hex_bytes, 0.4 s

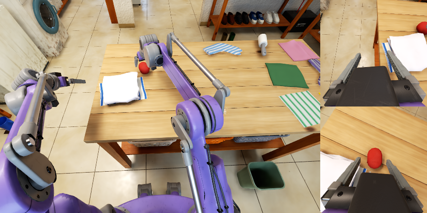R -98 586 676, -21 86 48, 92 0 39, 80. L -420 541 480, 4 75 66, 99 -13 10, 80. Camera 670, 0 84 54, 100 0 0

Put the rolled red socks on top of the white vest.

79B833A267F87DA80E00C801801801800800800000
